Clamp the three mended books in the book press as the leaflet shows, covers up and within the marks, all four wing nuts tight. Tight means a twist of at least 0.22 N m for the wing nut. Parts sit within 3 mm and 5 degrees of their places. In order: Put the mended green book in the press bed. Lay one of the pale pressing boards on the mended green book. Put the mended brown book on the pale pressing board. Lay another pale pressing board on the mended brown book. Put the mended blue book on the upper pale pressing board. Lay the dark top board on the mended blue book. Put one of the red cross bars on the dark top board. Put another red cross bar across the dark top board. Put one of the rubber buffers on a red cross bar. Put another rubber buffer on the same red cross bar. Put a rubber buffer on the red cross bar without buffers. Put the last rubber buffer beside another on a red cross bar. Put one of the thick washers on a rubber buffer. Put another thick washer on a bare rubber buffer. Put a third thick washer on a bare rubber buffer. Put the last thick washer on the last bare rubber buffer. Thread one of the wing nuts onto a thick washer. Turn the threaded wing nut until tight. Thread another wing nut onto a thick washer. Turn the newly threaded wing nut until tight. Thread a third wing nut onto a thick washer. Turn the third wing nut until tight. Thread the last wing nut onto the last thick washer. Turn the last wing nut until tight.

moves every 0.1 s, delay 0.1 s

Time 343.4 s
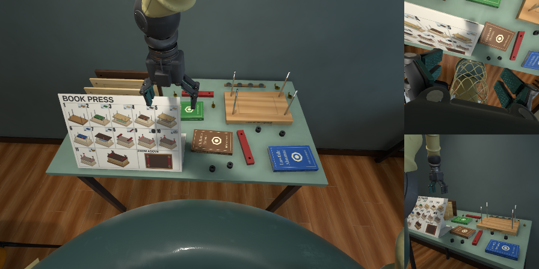C553 R478599354500600500600500491112e542459294 E505554

hold
R501500500 B500500501
R502500500 B500500503
R503500500500501500500 B500500506
R504500501 B500500509
R506500501500501500500 B500500511
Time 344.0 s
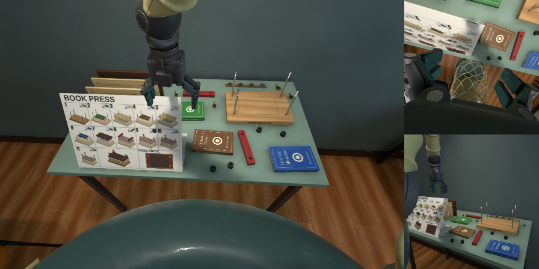C553 R479599354500600500600500490112e542459294 E505554

R508500501500502500500 B500500514
R511499501500503500500 B500500516
R512499501500503500500 B500500518
R514500501500503500500 B500500520
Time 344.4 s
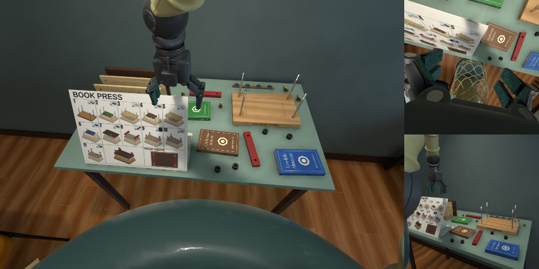C553 R483599355500600500599500487112e544458293 E505554

R516500502500503500500 B500500521
R518500502500504500500 B500500521
R520500501500504499500 B500500522
R521500500500504499500 B500500523
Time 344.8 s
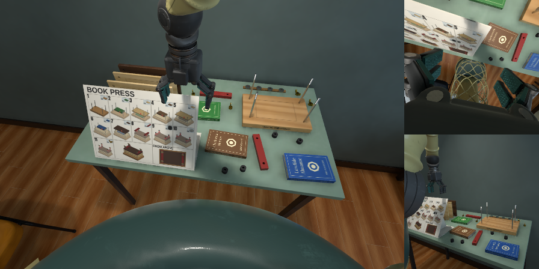C553 R490599356499600500598501482112e548457292 E505554

R520500500500504500500 B500500523
R520500500500505500500 B500500522
R521500500500505500500e511498496 B500500521
R520499500500504500500e512498496 B500500519
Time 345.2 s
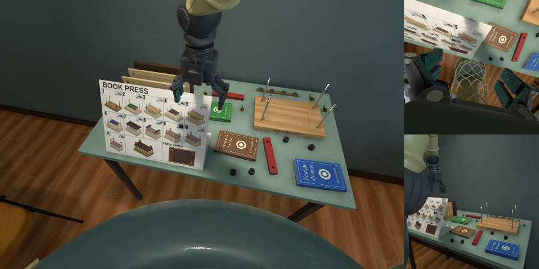C553 R499599356500600500597500476112e552456290 E505554

R519499499500504499500e510498495 B500500517
R518500498500504499500e508498495 B500500516
R516500499500504500500 B500500514
R514500499500503500500 B500500511
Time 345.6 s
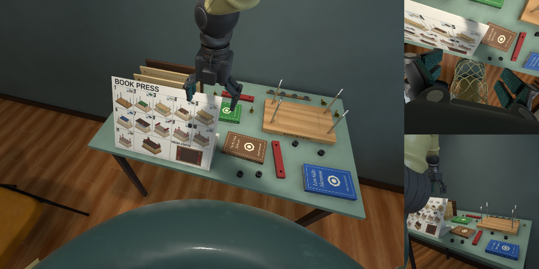C553 R508599355500600500595500469112e557455288 E505554

R513500499500502500500 B500500508
R511500499500502500500 B500500506
R508500499500502499500
R505500499
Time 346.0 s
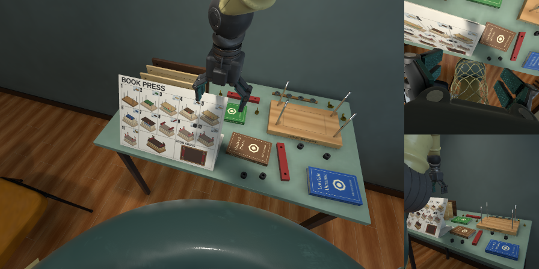C553 R513599355499600500594501466112e560454286 E505554

R504499499500501500500
R504499499
hold
hold
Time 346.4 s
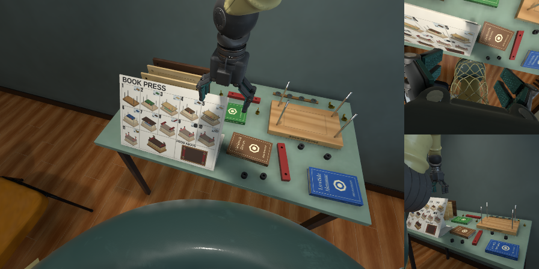C553 R516599355500600500593500464112e561454285 E505554

hold
E496500
E477498
E451495
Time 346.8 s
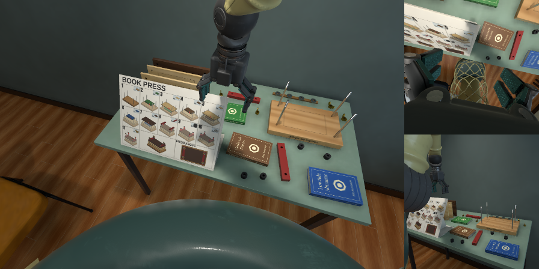C553 R515599355500600500593500464112e561454285 E505554

E430493
E429492
E449495
hold
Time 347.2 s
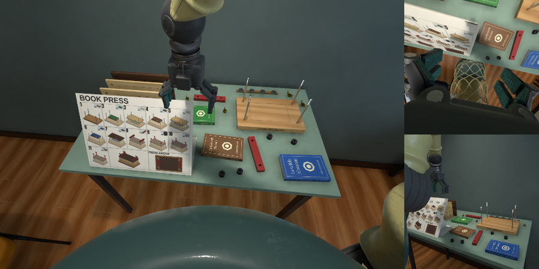C552 R485599355500600500599500488112e546454298 E491552

hold
hold
hold
hold
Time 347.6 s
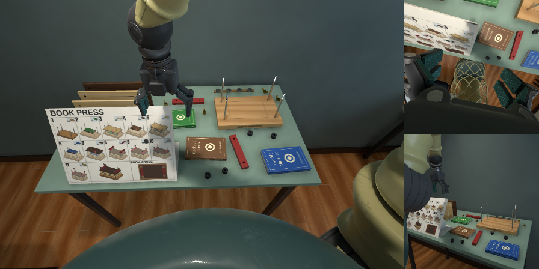C552 R474600353500600500600500498112e540454302 E486552

hold
R500500505500496500500
R500500512500492500500
R501500518500489500500
R501501521500486500500
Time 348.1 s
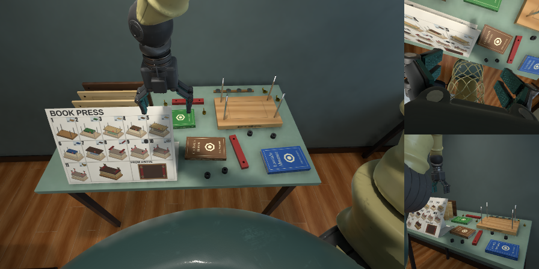C552 R474599356500600500600500506112e541455305 E486552

R500502523500484500500
R499502524500484500500
R498502525501484500500
R499501525501484500500
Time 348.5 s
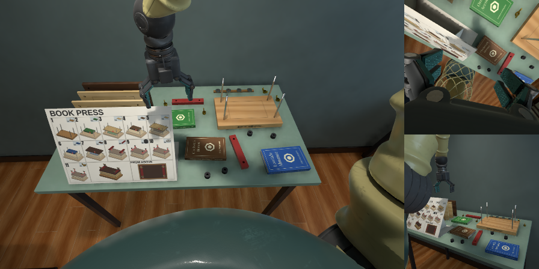C552 R474600367500600499595500530112e546460315 E486552

R499500524500484500500e513514523
R498500523500484500500e513515524
R498501523501485500500e511514521
R499501523501485500500e510514520
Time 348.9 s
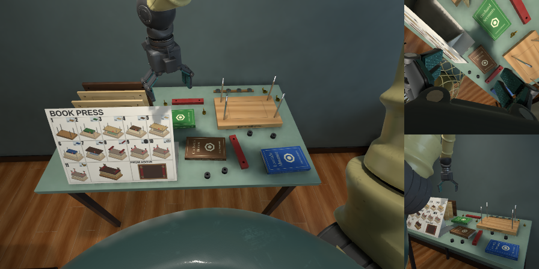C552 R473601377500600499585500553112e551467325 E486552

R499502523500484500500e509515519
R499503523500484500500e508516519
R498506523500484500500
R497508522500485500500
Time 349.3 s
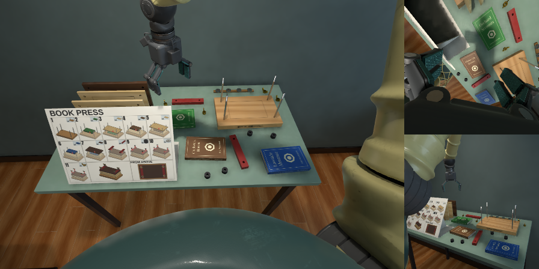C552 R473602388500600499570500572112e556473335 E486552

R497511521501485500500
R496514520501484501500
R496518519500484500500
R497521519500484500500
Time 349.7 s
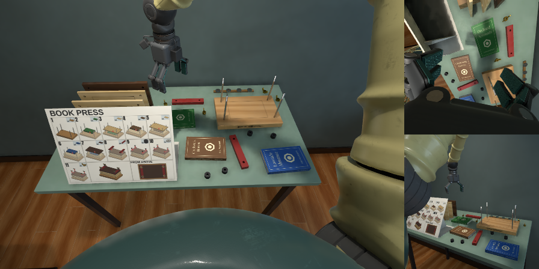C552 R472607397500600499550501587112e557482344 E486552

R495526518501484500500
R494529516501485500500e497526522
R493530515501485501500e497527522
R493531515500484501500e495526521
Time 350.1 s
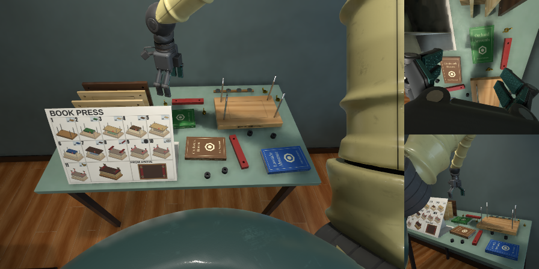C552 R470619405500600499528500596112e556492354 E486552

R493531516500484500500e493527520
R493531516501485500500e493529519
R494530515501486501500e494527516
R496526513501487501500e495523513
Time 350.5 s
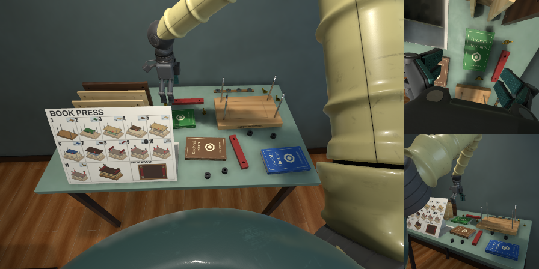C552 R467633412500600499504501600112e553505363 E486552

R497520509501490500500e496517510
R497513506501494500500
R498506503500497500500
hold
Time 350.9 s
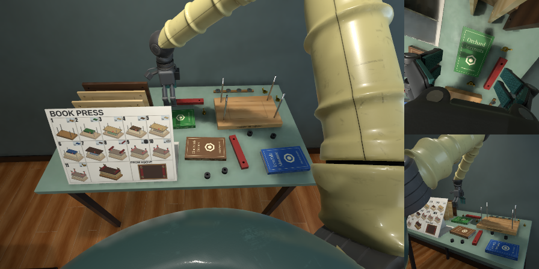C552 R465641416500600500490500600112e551514367 E486552

hold
hold
hold
hold
R500507500
